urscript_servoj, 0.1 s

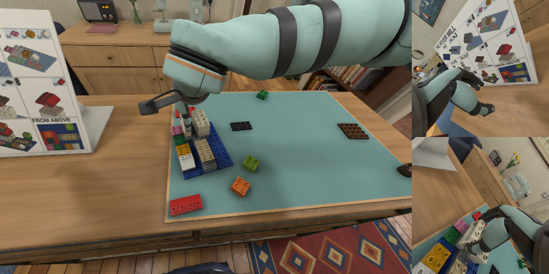R joints 132 51 -89 113 -128 87 -123, 528 -10 86, 0 -5 -100, 98 22 -1, 59, tips 13 5 105, 17 77 106, 3 77 105. L joints 153 104 -103 136 131 -125 139, 437 321 151, 0 0 -100, -77 -64 0, 44, tips 12 -11 104, 18 -67 105, 3 -67 105. Torso joints 105. Base. Head -9 32. Camera 252 -12 345, 62 -13 -77, -14 -99 5
servoj([2.3069, 0.8927, -1.5610, 1.9755, -2.2271, 1.5164, -2.1543]) # right
rq_move(68) # right
set_thumb([0.013, 0.005, 0.105]) # right
set_index([0.017, 0.077, 0.106]) # right
set_middle([0.003, 0.077, 0.105]) # right
servoj([2.6707, 1.8145, -1.8020, 2.3767, 2.2811, -2.1852, 2.4321]) # left
rq_move(115) # left
set_thumb([0.012, -0.011, 0.104]) # left
set_index([0.018, -0.067, 0.105]) # left
set_middle([0.003, -0.067, 0.105]) # left
set_torso([0.105])
set_base([0.000, 0.000, 0.0000])
set_head([-0.1490, 0.5511])

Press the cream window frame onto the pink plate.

servoj([2.2992, 0.8912, -1.5645, 1.9800, -2.2366, 1.5112, -2.1434]) # right
rq_move(114) # right
set_thumb([0.013, 0.016, 0.105]) # right
set_index([0.017, 0.073, 0.106]) # right
set_middle([0.003, 0.069, 0.105]) # right
set_index([0.018, -0.068, 0.105]) # left
